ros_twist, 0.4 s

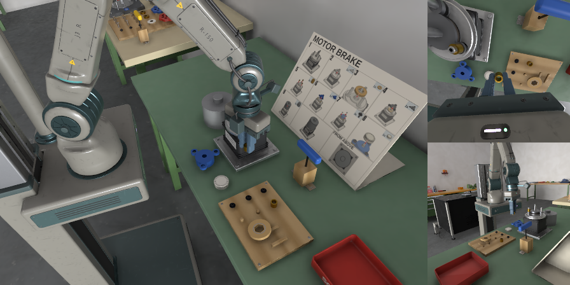R 454 -125 151, 0 1 -100, 43 -90 -1, 17. Base. Camera 247 -672 737, 15 70 -70, 95 -29 -8

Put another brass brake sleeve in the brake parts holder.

twist: {linear: {x: -0.022, y: -0.180, z: -0.125}, angular: {x: 0.01, y: -0.01, z: 0.29}}
gripper: {position: 0.000}
cmd_vel: {linear: {x: 0.000, y: 0.000}, angular: {z: 0.000}}
